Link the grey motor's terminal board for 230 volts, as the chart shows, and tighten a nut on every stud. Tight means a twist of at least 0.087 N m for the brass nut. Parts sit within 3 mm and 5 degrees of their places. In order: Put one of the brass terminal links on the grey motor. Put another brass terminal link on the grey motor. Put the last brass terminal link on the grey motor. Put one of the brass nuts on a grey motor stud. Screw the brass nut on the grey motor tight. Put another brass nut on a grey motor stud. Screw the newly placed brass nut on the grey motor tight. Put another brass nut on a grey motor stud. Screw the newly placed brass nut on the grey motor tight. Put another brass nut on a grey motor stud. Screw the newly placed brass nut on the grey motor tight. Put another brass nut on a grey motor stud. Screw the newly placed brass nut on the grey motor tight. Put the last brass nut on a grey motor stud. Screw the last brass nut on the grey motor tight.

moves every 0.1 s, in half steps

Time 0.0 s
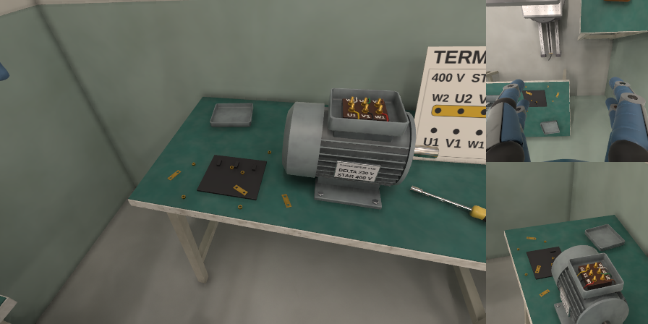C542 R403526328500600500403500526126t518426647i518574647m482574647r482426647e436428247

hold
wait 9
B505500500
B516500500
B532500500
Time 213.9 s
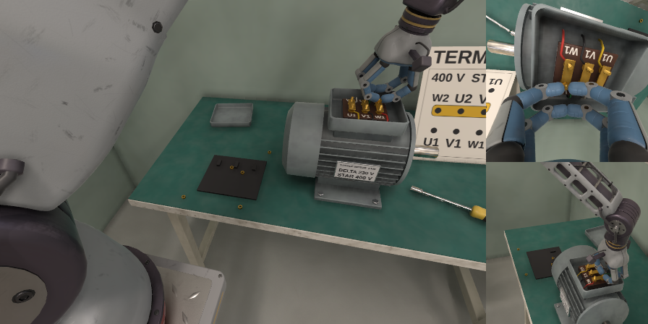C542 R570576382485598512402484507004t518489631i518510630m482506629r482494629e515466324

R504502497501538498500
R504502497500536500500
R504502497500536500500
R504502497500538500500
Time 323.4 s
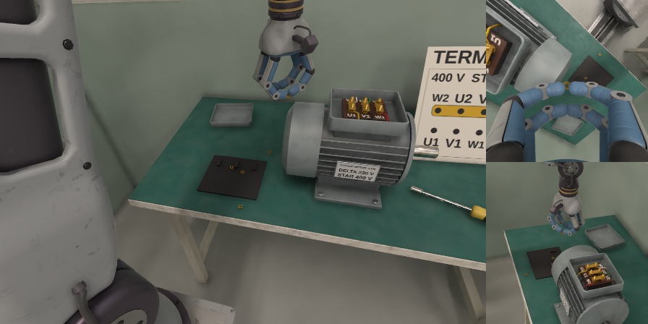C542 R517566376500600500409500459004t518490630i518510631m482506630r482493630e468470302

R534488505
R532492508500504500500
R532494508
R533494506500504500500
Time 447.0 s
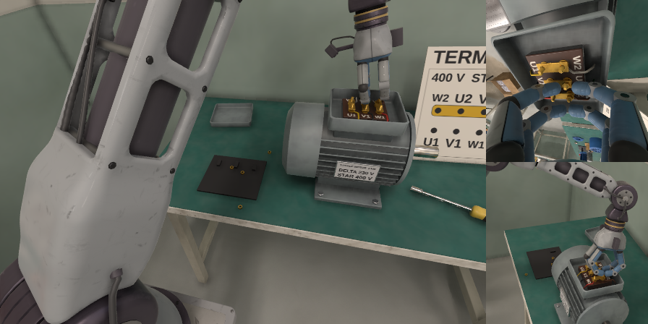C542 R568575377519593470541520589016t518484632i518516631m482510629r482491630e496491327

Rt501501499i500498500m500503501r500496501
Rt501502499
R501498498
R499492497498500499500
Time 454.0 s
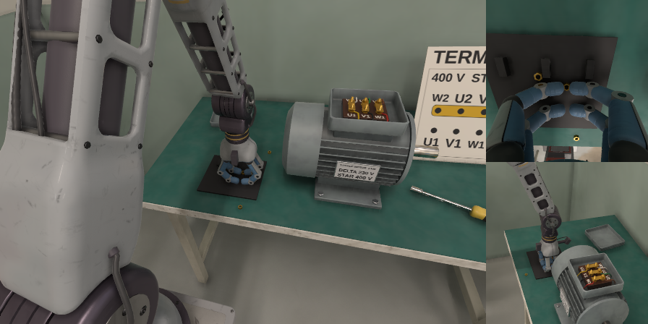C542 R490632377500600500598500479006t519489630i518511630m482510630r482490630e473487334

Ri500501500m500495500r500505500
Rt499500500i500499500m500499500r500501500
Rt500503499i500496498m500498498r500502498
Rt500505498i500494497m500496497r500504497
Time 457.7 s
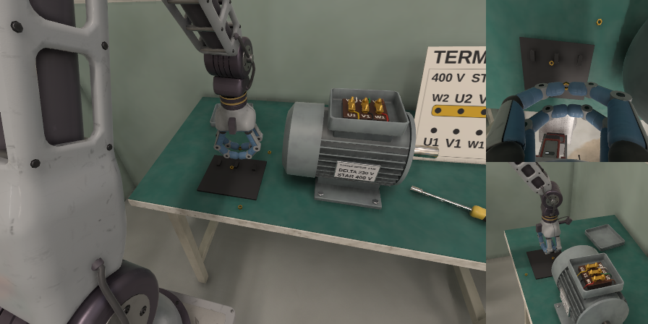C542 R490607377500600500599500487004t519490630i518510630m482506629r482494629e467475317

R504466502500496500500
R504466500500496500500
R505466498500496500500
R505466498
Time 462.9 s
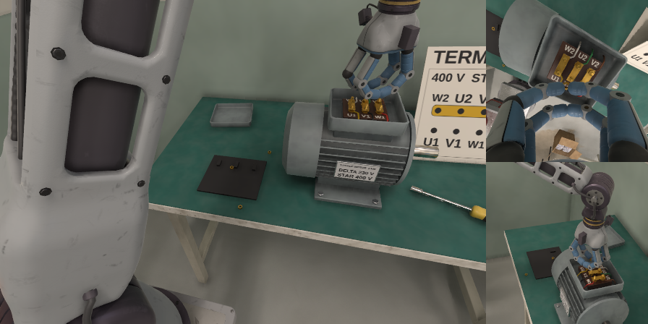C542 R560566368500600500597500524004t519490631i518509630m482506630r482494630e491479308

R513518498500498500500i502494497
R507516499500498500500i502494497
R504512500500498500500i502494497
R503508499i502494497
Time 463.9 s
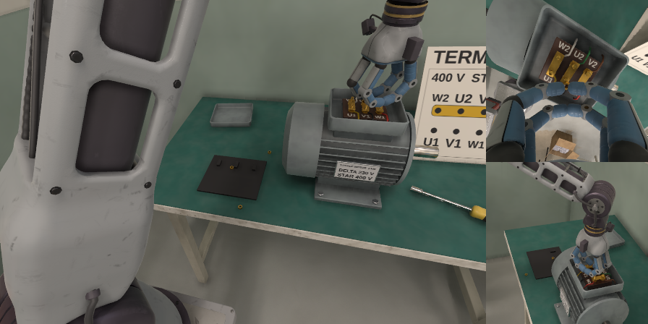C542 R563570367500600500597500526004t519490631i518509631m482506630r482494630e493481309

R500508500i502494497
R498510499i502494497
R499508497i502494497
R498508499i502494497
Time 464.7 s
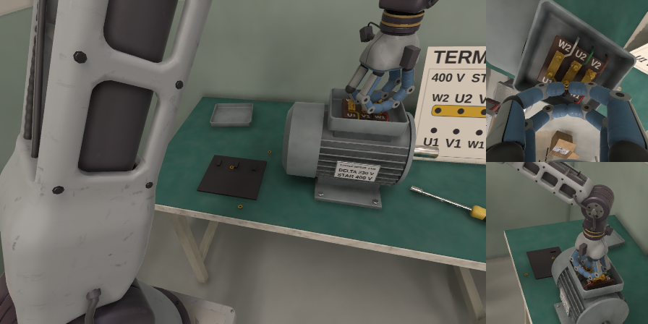C542 R563573367500600500597500526004t519490631i518509631m482506630r482494630e493481310

Ri502494497
Ri502494497
Ri502494497
Ri502494497
R500502500i502494497
Ri502494497
R500502500i502494497
R500502500i502494497
Ri502494497
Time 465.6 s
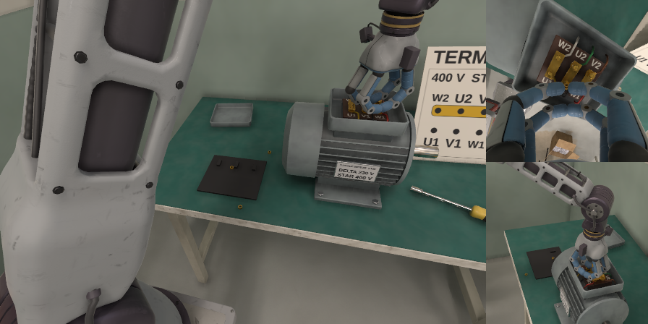C542 R563574367500600500597500526004t519490631i518509631m482506630r482494630e493481310

R502502501i502494497
R502504501i502494497
Ri502494496
R500502500i502494496
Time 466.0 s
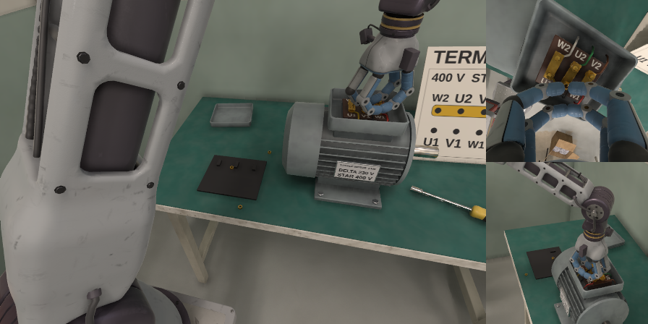C542 R563574367500600500597500526004t519490631i518509631m482506630r482494630e494481310

Ri502494496
R500502500i502494497
Ri502494497
Ri502494497
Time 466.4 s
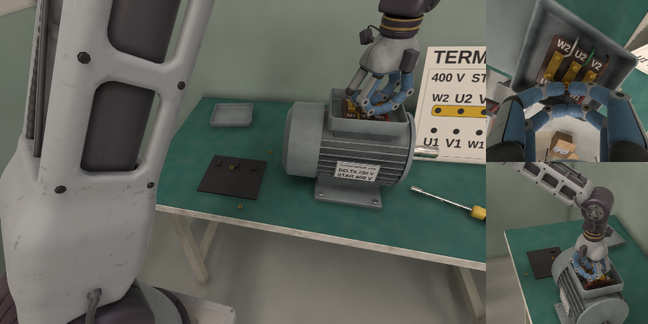C542 R563575367500600500597500526004t519490631i518509630m482506630r482494630e494481310

Ri502494497
Ri502494497
Ri502494497
Rt500503498i502496497m500497498r500503498
Rt500501499i501498499m500499499r500501499
Rt500499500i500501500m500501500r500499500
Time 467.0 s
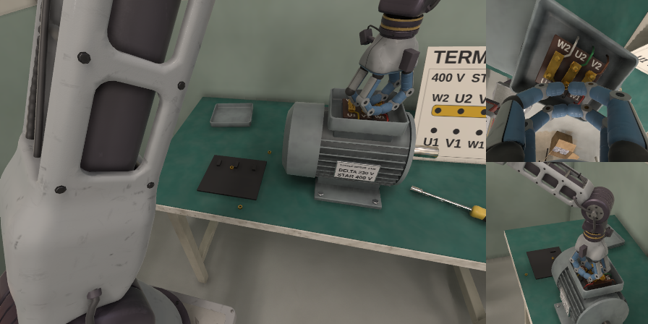C542 R563575367500600500597500526004t519490631i518509630m482506630r482494630e494481310

hold
Rt500499500i500502500m500501500r500499500
Rt500497500i500504500m500505500r500495500
Rt500496500i500504500m500507500r500493500
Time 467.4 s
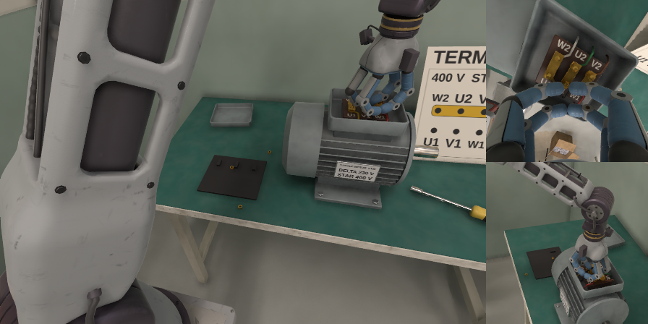C542 R563575367500600500597500526007t519488631i518511630m482508630r482492630e494481310

Rt500497500
Rt500499500
hold
R500500500500498500500
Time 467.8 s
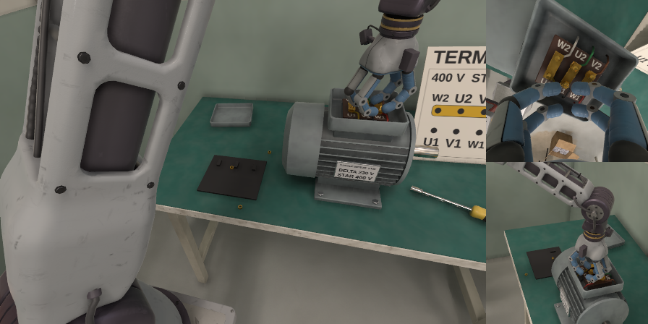C542 R563575367500600500597500526013t519485631i518514631m482514630r482486630e494481310

R500496500498494499500
R502492501499484497500
R504494505497462494500
R506498506494438490500
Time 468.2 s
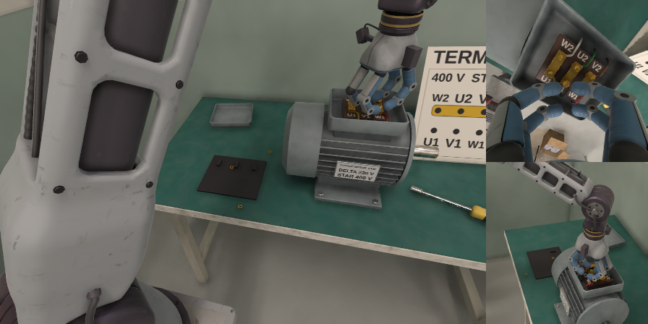C542 R563574367502600499592498540013t519485631i518514631m482515630r482486630e493481310

R508498506494420486500
R507496508497408485500
R506498510498404483500
R505498512501404482500
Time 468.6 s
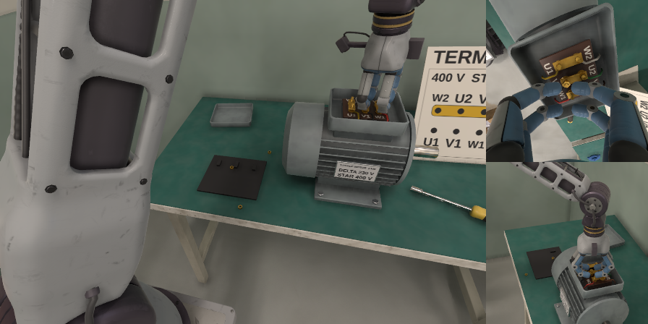C542 R565573369514599501548492587013t519485631i518514631m482515630r482486630e490479309

R502498513507404483500
R501500512509404484500
R499498511510408485500
R496498512511414488500
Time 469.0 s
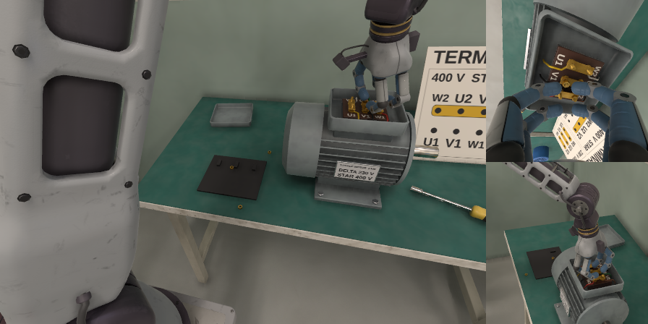C542 R565573373519596519479485597013t519485631i518514631m482515630r482486630e487476305

R495496509514420491500
R494498506513424493500
R497504505509442496500
R498514504505466498500
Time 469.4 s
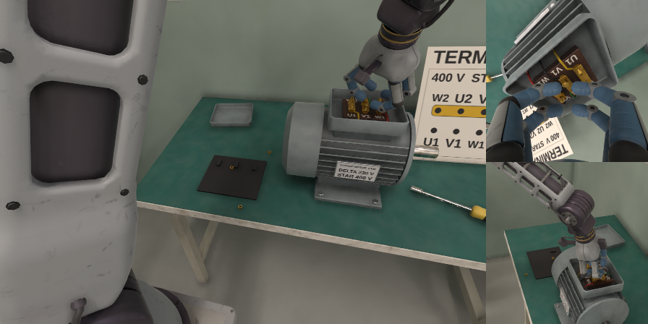C542 R564573375509593535433480571013t519485631i518514631m482515630r482486630e489476302

R499514502503486499500
hold
hold
Rt500502500i500499500
Rt500505500i500496500m500496500r500504500
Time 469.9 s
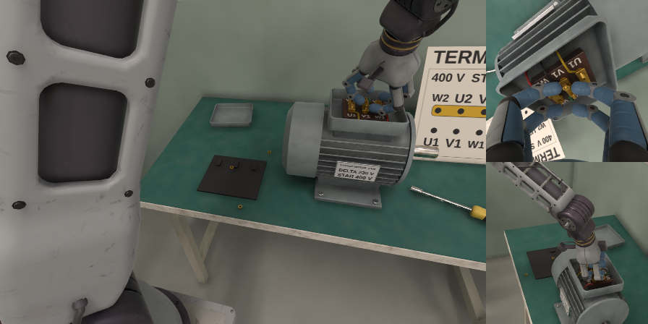C542 R564574375507593536428480567012t519486631i518514631m482515630r482486630e490477302

R502500501t500506500i500495500m500495500r500505500
Ri500495500
Rt500499499i500495500m500495500r500505500
Rt500498499i500500499m500495500r500505500
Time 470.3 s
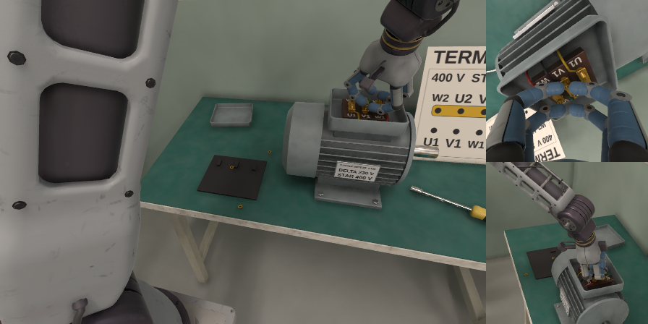C542 R564574375507593536429480567005t519489631i518510631m482510630r482491630e490477302

Ri500500499m500495500r500505500
Rt500501499i500498499m500500499r500501499
Rt500504499i500494498m500497498r500503498
Ri500493498m500496497r500504497
Rt500504498i500493497
Rt500504498
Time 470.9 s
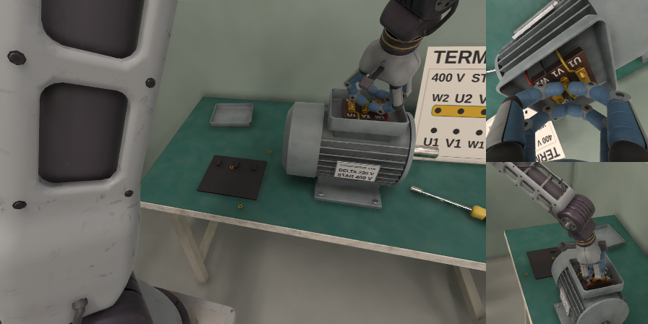C542 R564574375507593536429480567005t519489631i518510631m482507630r482494630e490477302

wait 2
R500502500500502500500
R501500498500510500500
R503500499500520500500
R504500497500530500500
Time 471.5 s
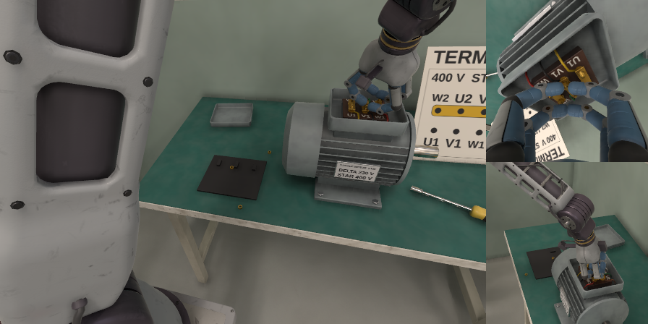C542 R565574375510593535434480572005t519489631i518510631m482507630r482494630e489476302

R504500497502534501500
R502502496500536500500
R502502496500536500500
R502502496500538500500
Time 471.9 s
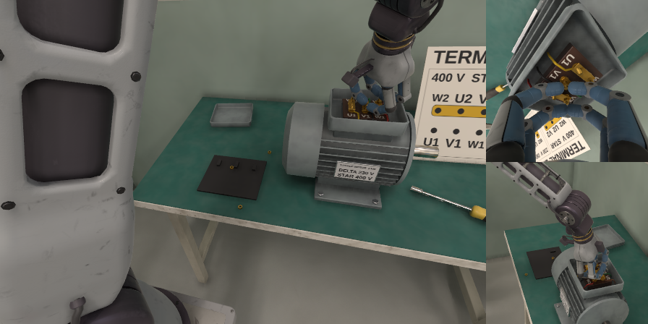C542 R565574374519593532455479587005t519489631i518510631m482506630r482494630e486475302

R502500496500538500500
R502500496500536500500
R502502496500536500500
R500502496500538500500t500503498i500494497m500497498r500503498
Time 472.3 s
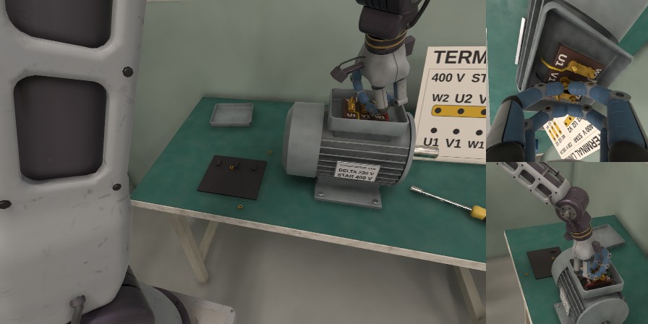C542 R566574373526593526480479596005t519489631i518509631m482506630r482494630e484474302

R500502496500538500500t500504498
R498502495500536500500t500503498
R497502496500536500500
R497502496498538499500t500504498
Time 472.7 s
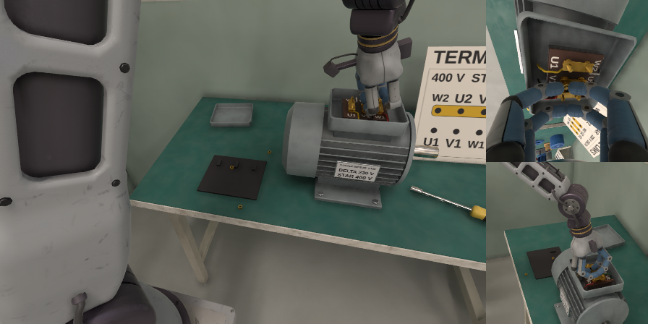C542 R566574371532593518507479597005t519489630i518509631m482506629r482494630e483474303

R497502496498538499500
R497502496500536500500
R497502496500536500500
R496502495500536500500
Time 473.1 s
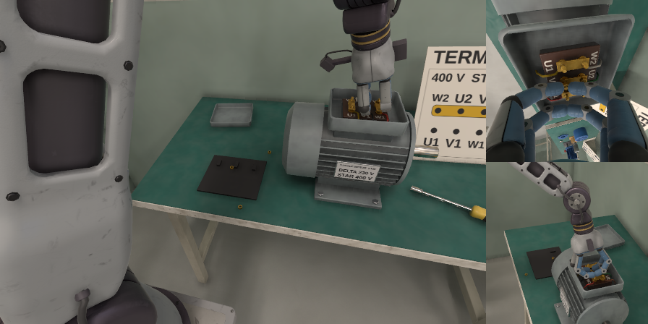C542 R566574370536593508533479592005t519489631i518510631m482506629r482494630e482475306

R496502495500538500500
R496502498499538502500
R496502498499536502500
R496502498500536500500
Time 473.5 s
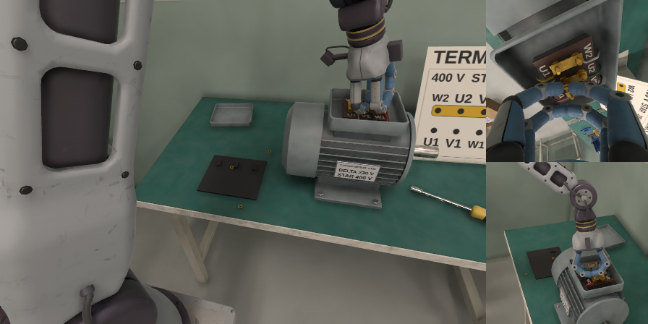C542 R565574369536593498557479579005t519489631i518510631m482506629r482494630e483476308

R496502498500538500500
R496502500500538500500
R496500500500536500500
R494502499500536500500
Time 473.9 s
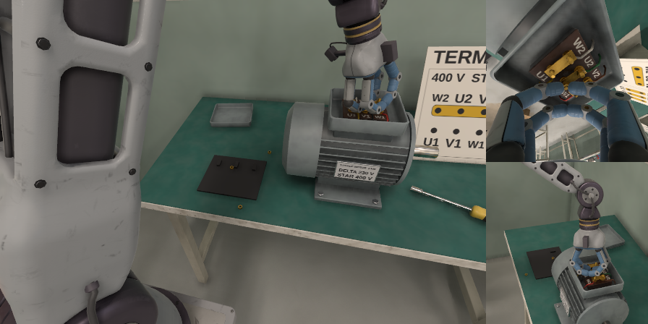C542 R564574368535593488577479561005t519489631i518509631m482506629r482494630e484478312

R494502499500538500500
R496500500499538502500
R496502500499534502500
R496502500500528500500t500503498i500493496
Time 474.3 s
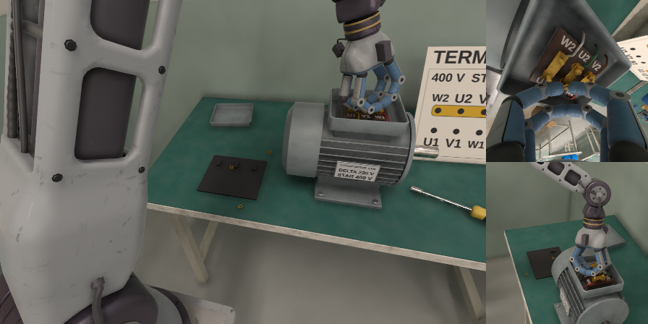C542 R563574367530593479590480538005t519489631i518510631m482506629r482494630e486480315

R496502500500522500500
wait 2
Ri500493496
Rt500501499i500497498m500499499r500501499
Rt500499500i500500501m500501500r500499500
Ri500501500
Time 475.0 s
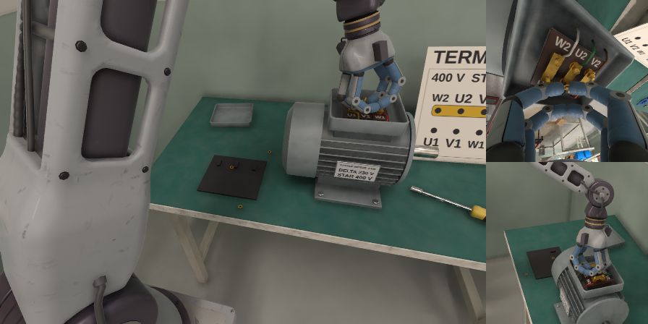C542 R562574367528593476594479529006t519489630i518510631m482508630r482493630e487481316

Ri500501500m500501500r500499500
Rt500498500i500502500m500501500r500499500
Rt500497500i500502500m500502500r500498500
Rt500496500i500505500m500504500r500496500
Ri500504500
